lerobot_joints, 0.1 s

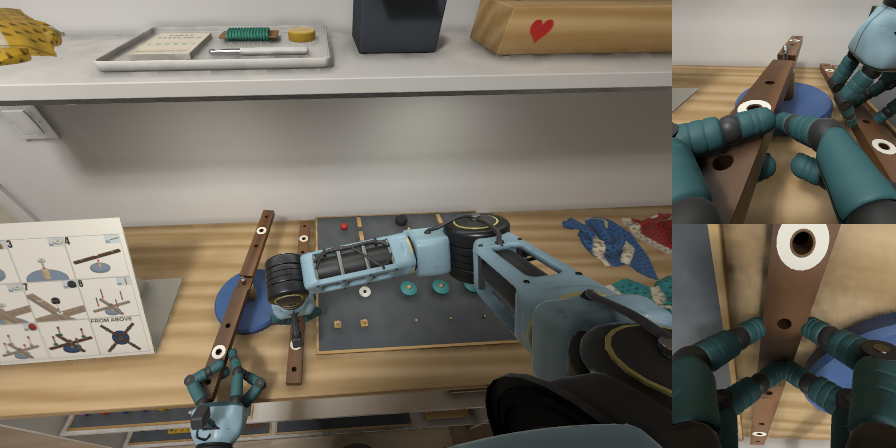R joints 60 30 -89 105 47 -84 0, 438 -74 25, 24 -5 -97, 21 98 0, 23, tips 18 -20 130, 19 19 130, -19 5 125, -19 -5 126. L joints -44 3 -18 116 -19 14 98, 375 71 72, 94 -34 -4, -34 -94 1, 0, tips 1 0 132, 19 -13 106, -19 -13 105, -19 13 105. Torso joints 723. Base. Head -24 46. Camera 125 -33 625, 64 -28 -72, -41 -91 0
{"right_j1.pos": 60.1, "right_j2.pos": 29.7, "right_j3.pos": -88.7, "right_j4.pos": 104.6, "right_j5.pos": 47.2, "right_j6.pos": -83.5, "right_j7.pos": -0.2, "right_grip.pos": 20, "right_thumb_x.pos": 18.5, "right_thumb_y.pos": -19.6, "right_thumb_z.pos": 130.3, "right_index_x.pos": 18.6, "right_index_y.pos": 19.1, "right_index_z.pos": 129.7, "right_middle_x.pos": -18.6, "right_middle_y.pos": 4.7, "right_middle_z.pos": 125.1, "right_ring_x.pos": -18.6, "right_ring_y.pos": -5.0, "right_ring_z.pos": 125.5, "left_j1.pos": -43.8, "left_j2.pos": 2.7, "left_j3.pos": -18.0, "left_j4.pos": 115.9, "left_j5.pos": -19.1, "left_j6.pos": 14.3, "left_j7.pos": 98.0, "left_grip.pos": 0, "left_thumb_x.pos": 1.1, "left_thumb_y.pos": -0.5, "left_thumb_z.pos": 132.2, "left_index_x.pos": 18.6, "left_index_y.pos": -12.8, "left_index_z.pos": 106.1, "left_middle_x.pos": -18.6, "left_middle_y.pos": -13.1, "left_middle_z.pos": 105.1, "left_ring_x.pos": -18.6, "left_ring_y.pos": 12.7, "left_ring_z.pos": 105.4, "t1.pos": 723.4, "forward.pos": 0.0, "left.pos": 0.0, "turn_left.pos": 0.0, "pan.pos": -24.0, "tilt.pos": 45.8}

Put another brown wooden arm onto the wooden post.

{"right_j1.pos": 60.1, "right_j2.pos": 29.7, "right_j3.pos": -88.6, "right_j4.pos": 104.5, "right_j5.pos": 47.3, "right_j6.pos": -83.5, "right_j7.pos": -0.3, "right_grip.pos": 4, "right_thumb_x.pos": 18.5, "right_thumb_y.pos": -20.6, "right_thumb_z.pos": 130.3, "right_index_x.pos": 18.6, "right_index_y.pos": 18.1, "right_index_z.pos": 129.7, "right_middle_x.pos": -18.6, "right_middle_y.pos": 3.7, "right_middle_z.pos": 125.1, "right_ring_x.pos": -18.6, "right_ring_y.pos": -6.0, "right_ring_z.pos": 125.5, "left_j1.pos": -43.8, "left_j2.pos": 2.5, "left_j3.pos": -18.0, "left_j4.pos": 116.0, "left_j5.pos": -19.1, "left_j6.pos": 14.2, "left_j7.pos": 98.0, "left_grip.pos": 0, "left_thumb_x.pos": 1.2, "left_thumb_y.pos": -1.6, "left_thumb_z.pos": 132.1, "left_index_x.pos": 18.6, "left_index_y.pos": -12.8, "left_index_z.pos": 105.0, "left_middle_x.pos": -18.6, "left_middle_y.pos": -13.5, "left_middle_z.pos": 104.9, "left_ring_x.pos": -18.6, "left_ring_y.pos": 13.1, "left_ring_z.pos": 105.6, "t1.pos": 723.4, "forward.pos": 0.0, "left.pos": 0.0, "turn_left.pos": 0.0, "pan.pos": -24.0, "tilt.pos": 45.8}
